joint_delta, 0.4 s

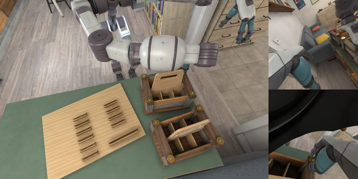R joints 129 -2 -88 58 128 -96 -92, 714 233 913, 0 0 -100, -90 43 0, 19, tips 20 36 154, 34 75 155, 9 77 154. L joints 83 72 -13 110 72 -93 24, 679 499 1046, 0 0 -100, -100 -1 0, 119, tips 21 14 152, 30 -130 154, 6 -130 154. Torso joints 280. Camera 1089 -155 1523, -49 11 -86, 34 94 -7

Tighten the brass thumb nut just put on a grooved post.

R497611503675448750852484t505532489i497486494m499486494 L500501500501500500500500
